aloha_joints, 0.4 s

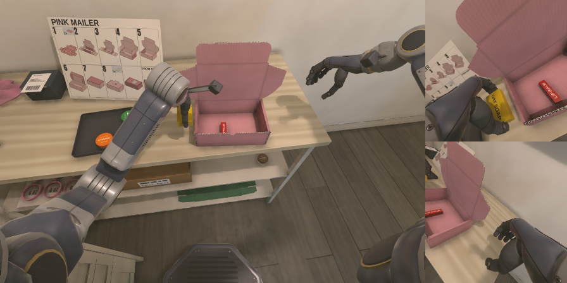R joints 59 78 -70 66 97 -69 -24, 599 -336 179, -1 21 -98, 89 45 9, 51, tips 15 14 124, 21 80 125, 4 80 125, -13 81 122, -28 83 109. L joints 14 46 -46 99 9 -102 42, 537 89 128, 0 0 -100, -99 -12 0, 69, tips 15 -3 124, 23 -87 126, 6 -87 125, -10 -43 56, -22 -42 51. Torso joints 584. Base. Head 0 55. Camera 106 -1 593, 57 0 -82, 0 -100 0
[0.240, 0.797, -0.802, 1.723, 0.162, -1.772, 0.737, 0.72, 0.015, -0.003, 0.124, 0.023, -0.087, 0.126, 0.006, -0.087, 0.125, -0.010, -0.043, 0.056, -0.022, -0.042, 0.051, 1.034, 1.367, -1.216, 1.144, 1.698, -1.198, -0.418, 0.54, 0.015, 0.014, 0.124, 0.021, 0.080, 0.125, 0.004, 0.080, 0.125, -0.013, 0.081, 0.122, -0.028, 0.083, 0.109, 0.584, 0.000, 0.000, 0.000, 0.003, 0.966]

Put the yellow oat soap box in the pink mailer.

[-0.046, 0.912, -0.799, 1.498, 0.133, -1.742, 0.902, 0.57, 0.016, -0.027, 0.123, 0.023, -0.074, 0.125, 0.006, -0.075, 0.124, -0.010, -0.043, 0.056, -0.022, -0.042, 0.051, 1.035, 1.366, -1.217, 1.145, 1.698, -1.197, -0.419, 0.54, 0.015, 0.013, 0.124, 0.020, 0.081, 0.125, 0.004, 0.079, 0.125, -0.013, 0.082, 0.122, -0.028, 0.084, 0.109, 0.584, 0.000, 0.000, 0.000, 0.003, 0.966]
